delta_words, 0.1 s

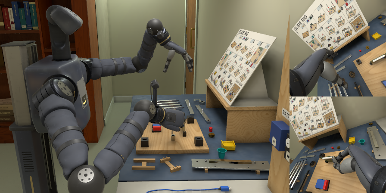R 106 427 1038, 4 50 87, 98 13 -13, 0, tips 15 39 124, 24 51 126, 6 56 126, -10 43 56, -22 42 51. L 147 282 1278, 0 100 0, -100 0 -2, 96, tips 15 12 123, 21 -106 124, 4 -106 125, -13 -107 122, -28 -104 102. Base. Camera 1362, -1 30 95, 100 2 0

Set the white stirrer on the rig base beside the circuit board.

R right 0t501519492i498493498m499492497r500500500l501499501 L right 0 B500500500
